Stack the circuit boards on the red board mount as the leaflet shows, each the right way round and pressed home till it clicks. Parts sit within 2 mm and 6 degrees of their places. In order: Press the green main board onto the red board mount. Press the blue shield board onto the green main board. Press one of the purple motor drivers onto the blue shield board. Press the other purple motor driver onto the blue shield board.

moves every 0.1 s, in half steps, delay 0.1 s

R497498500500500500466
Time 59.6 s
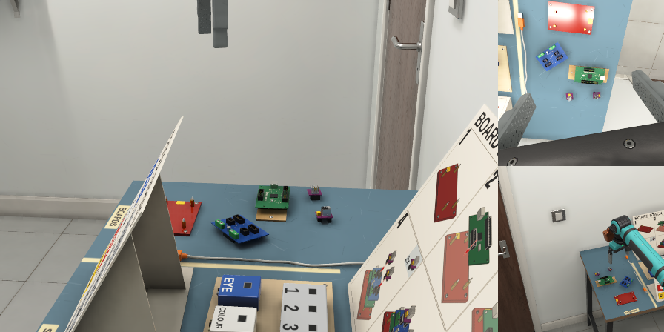C521 R485550514500600500474500597110

R503504500500502500500
R508514504500508500500
R521532506500522500500
R532550510500540500500
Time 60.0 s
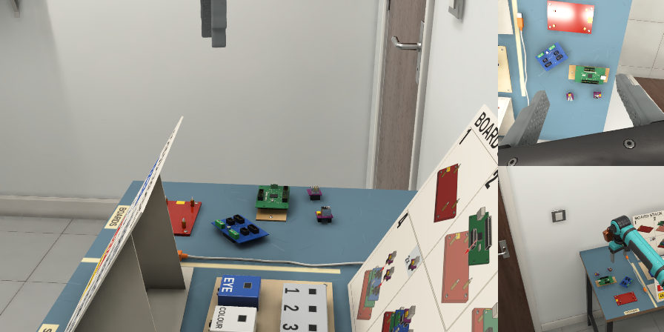C521 R486552514500600500478500598076

R541566513500562500500
R547578516500582500500
R550586516500596500500
R550590516499602498500
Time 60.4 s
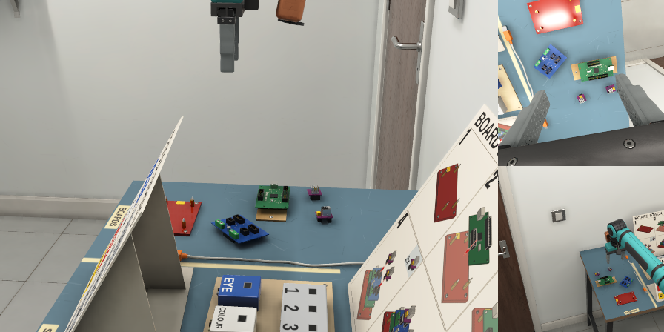C521 R494564517499600500518500598076

R548592515499604498500
R544592516499604498500
R543592514502604499500
R540596514500604500500
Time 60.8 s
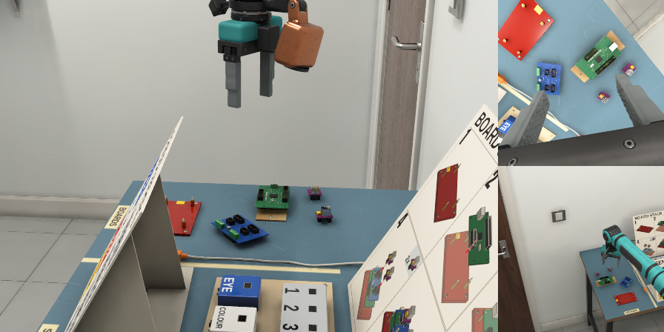C521 R502580519500600500570500571076

R536596512500604500500
R532600510499604498500
R528598508499594498500
R521594506499580498500
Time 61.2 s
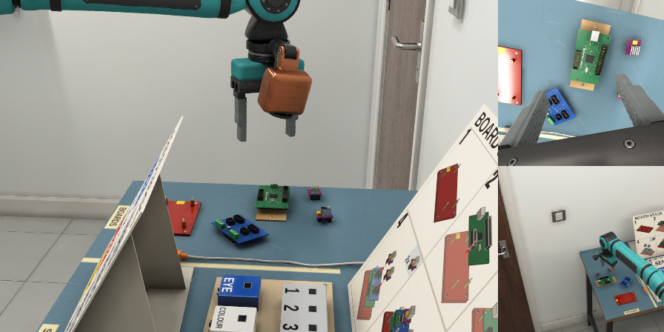C521 R507596521500600500598500521076

R514586504500560500500
R508572504500538500500
R504552502500520500500
R501532502
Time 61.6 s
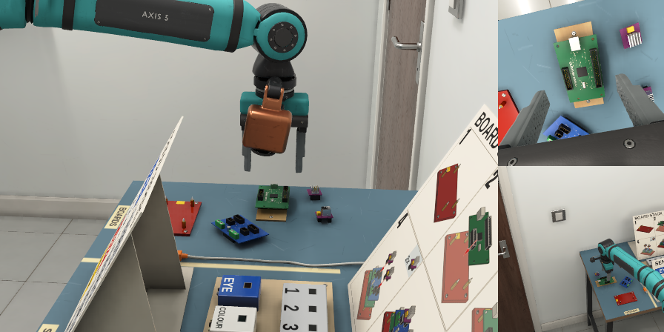C521 R510609521500600500600500493076

R500518500
hold
hold
hold
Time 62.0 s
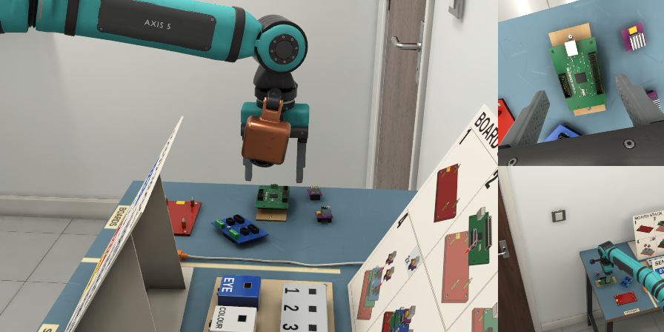C521 R510612521500600500600500493076

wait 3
R497496500
hold
hold
R497496500
hold
hold
R497506500
R497518500
R497532500
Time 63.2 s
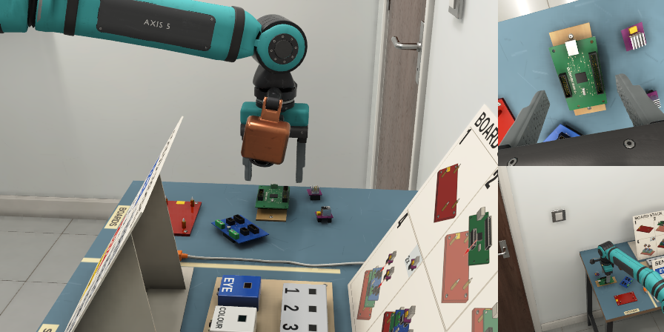C521 R510612521500600500600500493076

R497538500
R497538500
R497534500
R497524500
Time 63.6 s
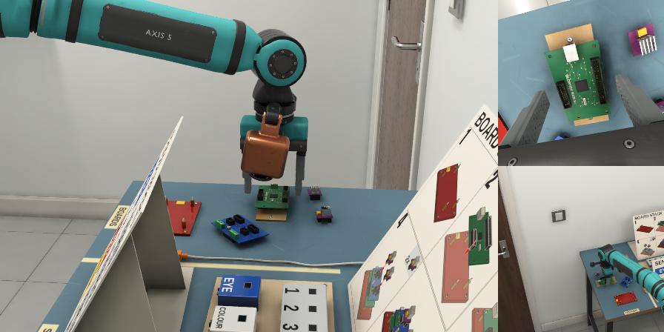C521 R510619521500600500600500493076

R497516500
hold
hold
hold
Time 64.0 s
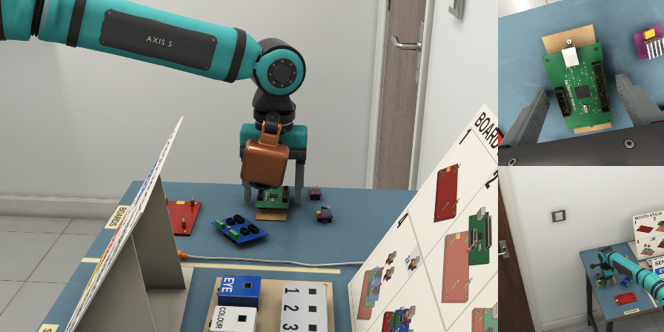C521 R509621521500600500600500493076

R498498501502500499464
hold
hold
hold
hold
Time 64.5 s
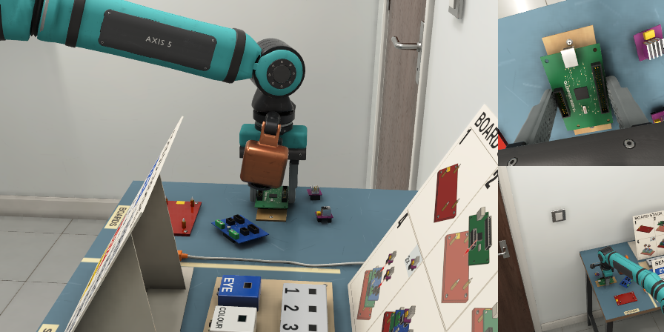C521 R509621522500600500600500493055

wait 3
R499486498
R496472498
R492446496
R481426492
R462414485
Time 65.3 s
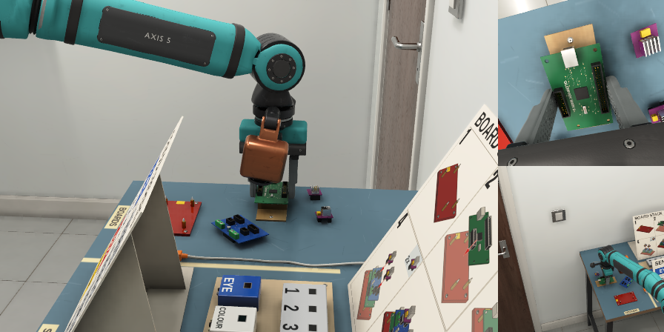C521 R509617521500600500600500493055

R440412477
R414426467500502500500
R396446461
R381470456498504501500
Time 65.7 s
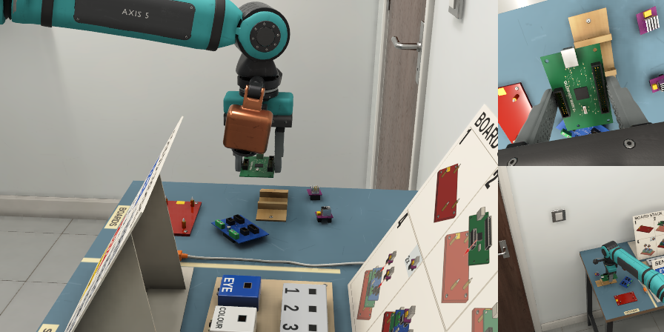C521 R499604518501600500600500492055

R377490454
R379514454
R389532459500502500500
R408552467
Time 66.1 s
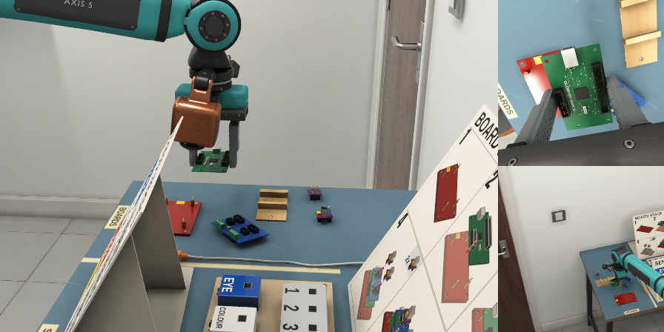C521 R480603511500600500600500491055

R430560475500502500500
R455562483
R474554490
R486540496
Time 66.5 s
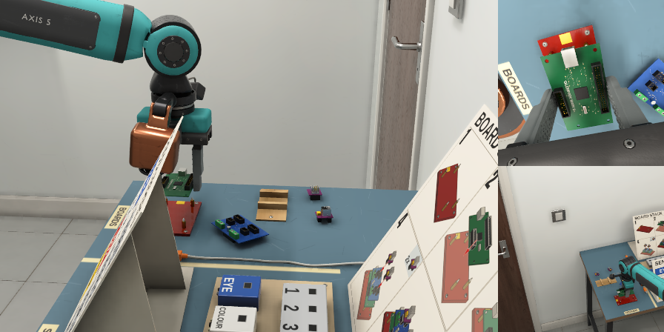C521 R469612507500600500599500490055

R493524498
hold
hold
hold
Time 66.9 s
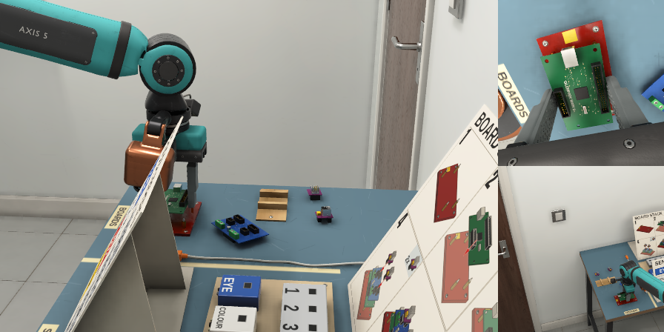C521 R468617506500600500599500490055

hold
R500498500500498500500
R501500502500496500500
R503504500500494500500
R501508502
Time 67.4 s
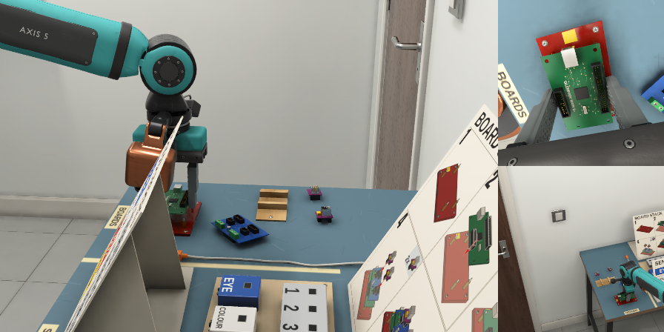C521 R468617506500600500600500491055

R500512500
R497512500
R499514498
R499514498
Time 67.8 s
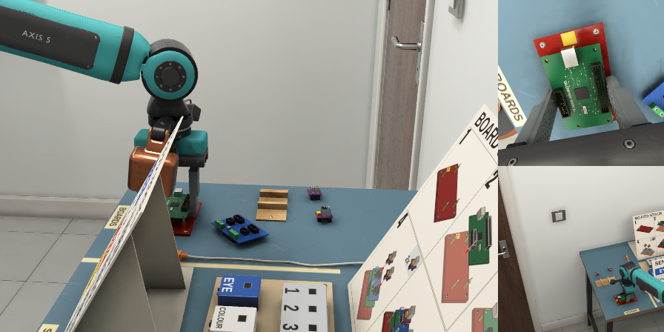C521 R468619506500600500600500492055

R499514498
R497514500
R497518500
R498522501
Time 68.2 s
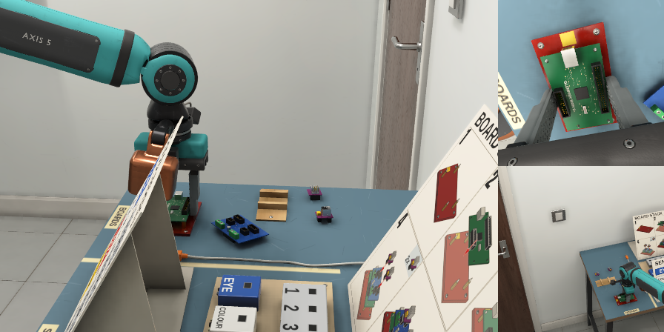C521 R468620506500600500600500492055

R497526500
R498498501
hold
hold
hold
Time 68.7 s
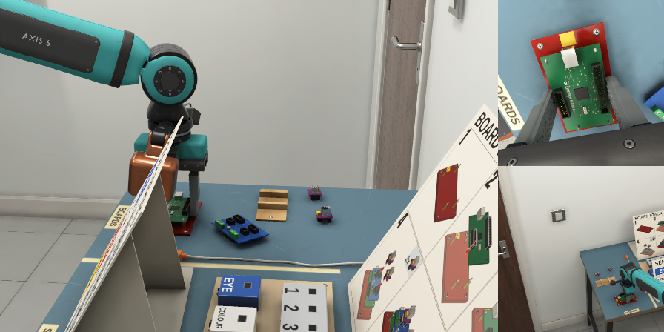C521 R468621506501600500600499492055

hold
hold
R497494500
R497492500
hold
hold
R497494500
R497496500500500500513
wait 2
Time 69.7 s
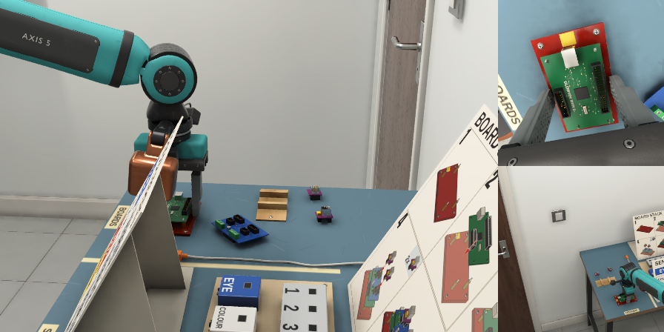C521 R468620506501600500600499492068

R498500501
R498498501
R498484501
R500466500
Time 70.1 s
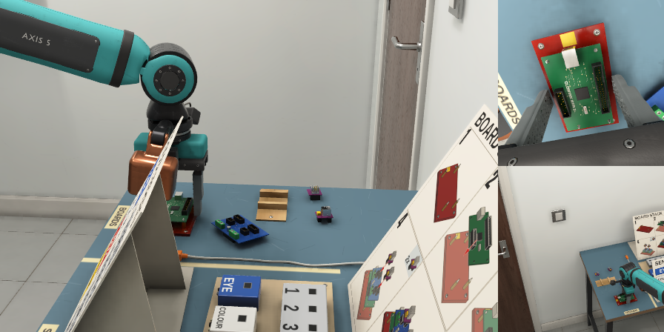C521 R468620506500600500600500492068

R506440501500494500500
R514422504500484500508
R533414509500466500500
R553420511500448500500
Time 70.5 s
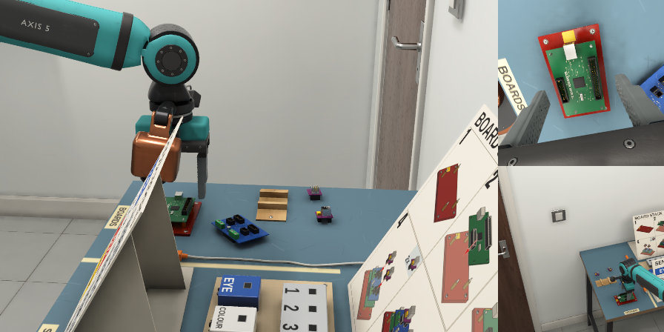C521 R470609507501600500600499500076

R576438497500434500500
R592458479500430500500
R596478450500436500500
R591494431500446500500
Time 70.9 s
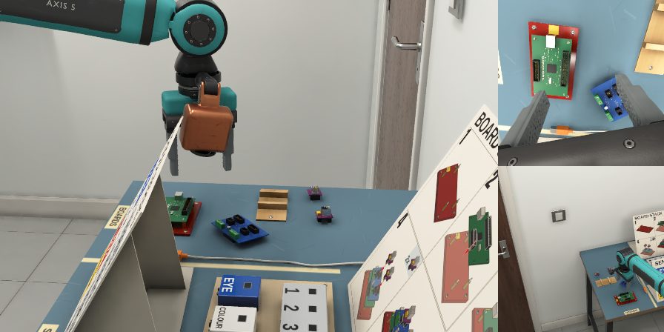C521 R484601505500600500593500536076

R574512426500460500500
R556528433500472500500
R536540452499482498500
R518546472
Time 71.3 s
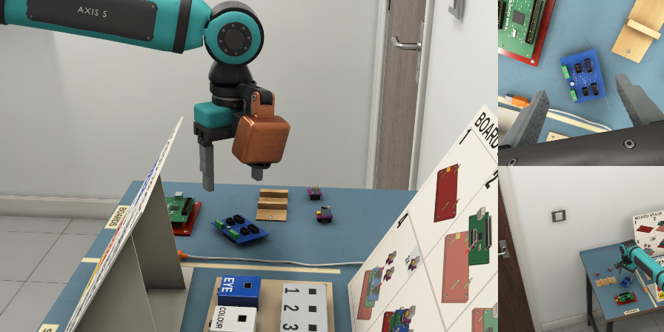C521 R495605494499600500584500554076

R505538488499496498500
R500526497
hold
hold
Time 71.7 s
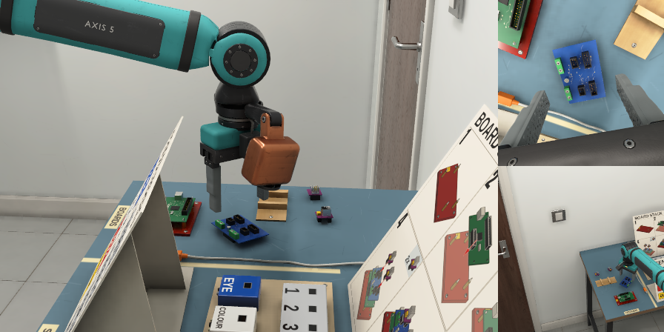C521 R496610492500600500583500555076

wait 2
R498510501
R498522501
R498538501
R499546498
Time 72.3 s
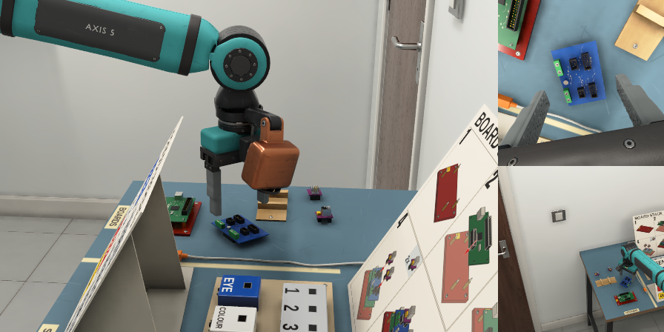C521 R496613492500600500583500555076

R497546500
R497540500
R498528501
R498516501
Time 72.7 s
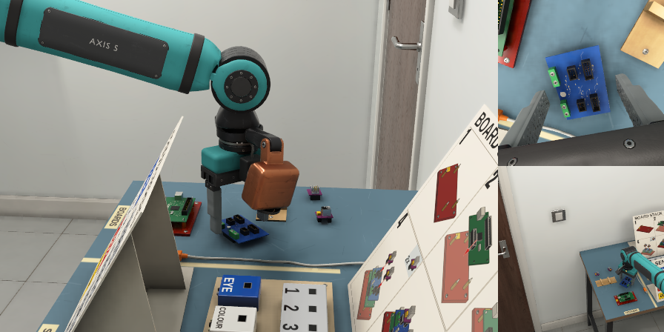C521 R496620492500600500583500555076

hold
hold
R497498500
R497498500500500500464
